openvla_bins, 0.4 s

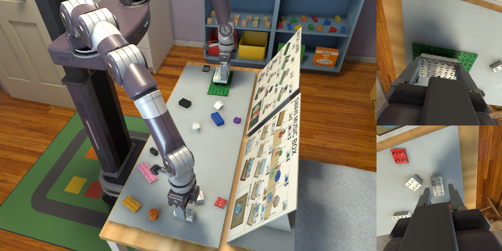R -11 248 898, 6 72 70, -36 67 -66, 46. L 173 -252 1387, 6 71 70, -24 69 -68, 89. Base. Camera 873, -6 -71 -70

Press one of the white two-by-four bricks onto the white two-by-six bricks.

128 137 143 128 129 129 124 128 128 128 128 128 128 214 128 128 128
